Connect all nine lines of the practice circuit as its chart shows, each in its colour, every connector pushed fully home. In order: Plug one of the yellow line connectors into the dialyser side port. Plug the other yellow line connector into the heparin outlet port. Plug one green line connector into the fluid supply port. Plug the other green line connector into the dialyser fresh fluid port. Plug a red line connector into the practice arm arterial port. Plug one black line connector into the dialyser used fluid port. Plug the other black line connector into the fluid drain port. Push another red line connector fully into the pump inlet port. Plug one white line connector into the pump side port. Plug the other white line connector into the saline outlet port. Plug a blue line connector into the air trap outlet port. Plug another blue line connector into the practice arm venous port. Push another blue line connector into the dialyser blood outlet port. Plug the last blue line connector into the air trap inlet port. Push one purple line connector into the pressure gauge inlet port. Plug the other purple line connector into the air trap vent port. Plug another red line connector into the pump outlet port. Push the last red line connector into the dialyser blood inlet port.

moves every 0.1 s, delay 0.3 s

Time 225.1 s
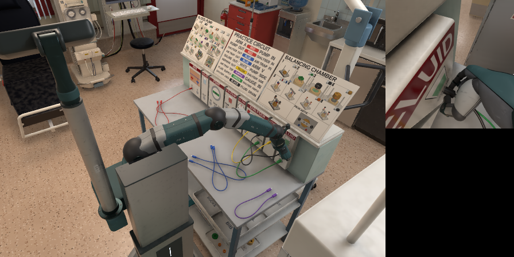C540 R621753495510574566551553433016t517524607i517566609m506545564e522663454

Ri500499500m500500506
Ri500497501
R499499499t500504500i500496500m500500503
R496495494t500502500i500499500
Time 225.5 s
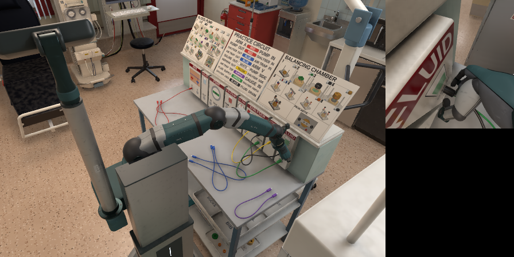C540 R621753495510574566551553433021t517522606i517573607m506544571e522662453

R491490487500501500500t500508498i501493497m500499499
R482485480500502500500t500500499i500498500m500499500
R473483476t500506498i501492498m500500498
R467485477498497498500t500498501i500499501m500500501
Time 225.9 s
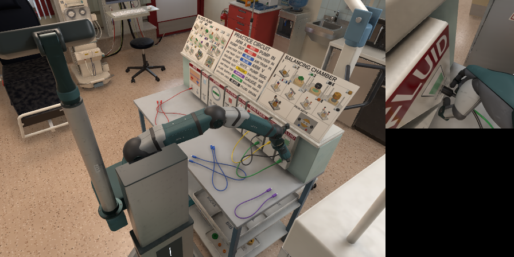C540 R620751493511574566551553432016t517526606i517569607m506544574e521658452

R467488480496491497500t501505499i501494498m500500498
R474492485494487496500t500497502i499504502m500500502
R482494490493484495500
R486496494492483495500
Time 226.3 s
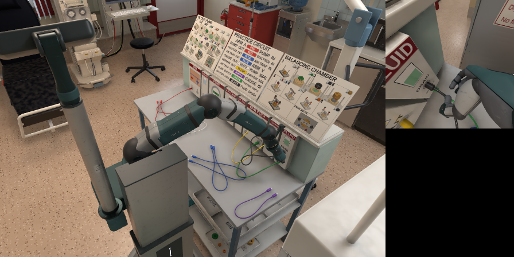C540 R607745483510576565555549433010t517528605i518564606m506543573e514641447

R487497496492483495500
R488497496492484494500
R489496495492484494500
R489497495492484494500
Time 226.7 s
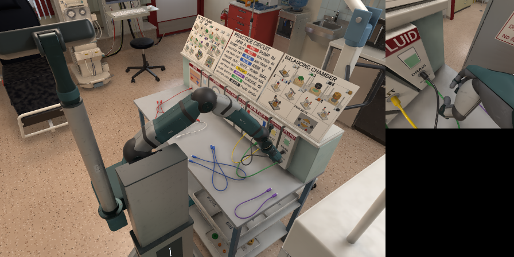C540 R600743479502582557574537444015t517526607i517568608m506543574e510634445

R490497496491484494500
R490499497491484494500
R491499498491484495500
R491499499491485495500
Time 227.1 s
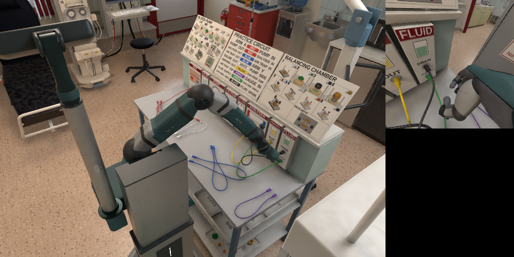C540 R595742477497588547588524460015t517526607i517568608m506543574e507630444

R491499499491485494500
R491500498491485494500
R491500497491485494500
R492499498490485494500
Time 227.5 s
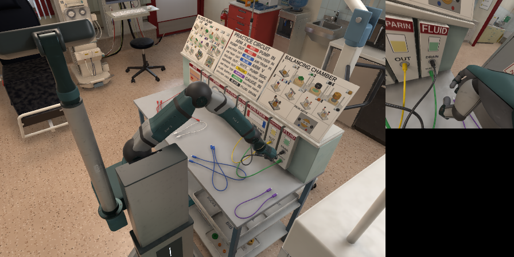C540 R591742475496594534597512479015t517526607i517568608m506543574e505628444

R492499499490484494500
R493499499490485494500
R493499498490485494500
R493499498490485493500
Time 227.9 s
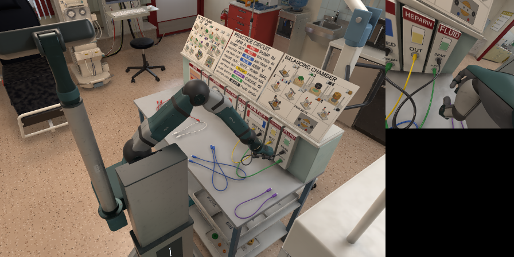C540 R587742473500599517600500504015t517526607i517568608m506543574e503625444

R492499498490486493500
R491499498490487494500
R492500499491488495500
R495500500494493497500
